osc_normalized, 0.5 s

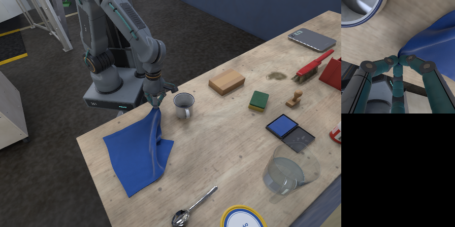R 272 348 57, 5 -5 -100, 70 -71 7, 2, tips 0 -8 147, 8 5 147, -9 5 148. Camera 810 558 662, -62 -17 -76, -19 98 -6

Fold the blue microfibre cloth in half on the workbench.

[0.000, -0.006, -0.004, -0.004, -0.009, 0.001, 0.85, 0.000, 0.000, 0.000, 0.000, 0.000, 0.000, 0.000, 0.000, 0.000]
